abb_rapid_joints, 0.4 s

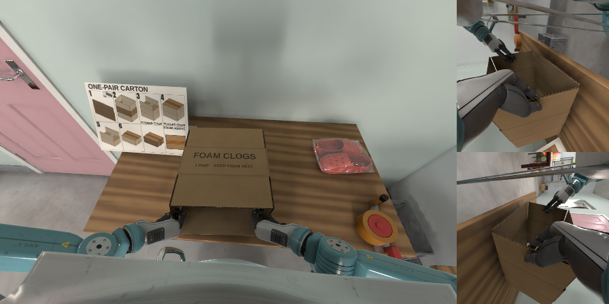R joints 12 52 -74 126 -23 -30 -3, 286 -88 941, 73 7 -68, -5 100 5, 0, tips 15 40 125, 22 53 125, 2 52 125. L joints 40 66 -110 129 -48 -40 32, 271 183 938, 73 7 -68, -5 100 4, 0, tips 16 -39 124, 22 -50 126, 6 -52 125. Torso joints 468. Base. Head 4 54. Camera 99 5 1515, 59 4 -81, 7 -100 0
T_ROB_R: MoveAbsJ [12.2,51.6,-74.2,125.6,-23.4,-29.5,-2.9], vmax, fine, tool0;
T_ROB_R: g_MoveTo 0.0;
T_ROB_R: Set_thumb [15.4,40.4,124.7];
T_ROB_R: Set_index [22.0,52.8,124.6];
T_ROB_R: Set_middle [2.1,51.7,125.3];
T_ROB_L: MoveAbsJ [39.6,65.6,-110.3,129.2,-47.6,-39.6,31.6], vmax, fine, tool0;
T_ROB_L: g_MoveTo 0.0;
T_ROB_L: Set_thumb [15.8,-38.8,124.1];
T_ROB_L: Set_index [22.3,-50.0,125.6];
T_ROB_L: Set_middle [5.9,-52.0,125.5];
Set_torso [467.5];
Set_base [0.0,0.0,0.0];
Set_head [4.0,54.0];

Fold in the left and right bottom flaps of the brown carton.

T_ROB_R: MoveAbsJ [39.3,57.3,-81.1,138.8,20.9,-43.6,-11.1], vmax, fine, tool0;
T_ROB_R: Set_thumb [20.0,76.6,105.2];
T_ROB_R: Set_index [18.9,32.5,113.6];
T_ROB_R: Set_middle [5.2,39.0,117.7];
T_ROB_L: MoveAbsJ [68.9,71.1,-117.2,142.4,4.3,-34.3,9.8], vmax, fine, tool0;
T_ROB_L: Set_thumb [21.4,-72.9,106.0];
T_ROB_L: Set_index [18.1,-29.2,115.6];
T_ROB_L: Set_middle [4.9,-38.5,118.0];
Set_torso [468.6];
Set_head [3.9,54.0];
